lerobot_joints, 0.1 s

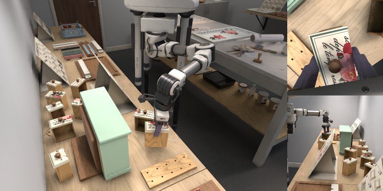R joints -58 102 92 85 69 85 49, 791 111 143, -1 -16 -99, -97 -24 5, 57. Torso joints 661. Base. Camera 1406 208 718, -81 -20 -55, -24 97 0
{"j1.pos": -57.9, "j2.pos": 102.1, "j3.pos": 92.5, "j4.pos": 85.3, "j5.pos": 69.1, "j6.pos": 85.0, "j7.pos": 49.2, "grip.pos": 51, "t1.pos": 660.5, "forward.pos": 0.0, "left.pos": 0.0, "turn_left.pos": 0.0}

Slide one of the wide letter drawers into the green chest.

{"j1.pos": -58.0, "j2.pos": 102.1, "j3.pos": 92.8, "j4.pos": 84.2, "j5.pos": 67.1, "j6.pos": 84.9, "j7.pos": 41.4, "grip.pos": 42, "t1.pos": 660.5, "forward.pos": 0.0, "left.pos": 0.0, "turn_left.pos": 0.0}
